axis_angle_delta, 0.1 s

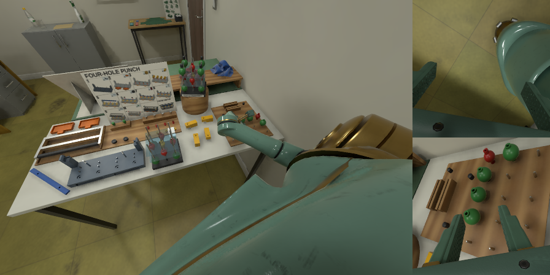R 409 -501 907, 28 -77 -57, -94 -9 -33, 44. L 97 335 749, 0 0 -100, 0 -100 0, 110. Base. Head -38 51. Camera 109 -47 1417, 49 -39 -78, -62 -79 0

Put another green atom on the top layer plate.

right position: 1.1 -5.2 -0.2; rotation: 0.30 0.95 -0.12 7.8
left position: 0.0 0.0 0.0
head: 0.1 0.0
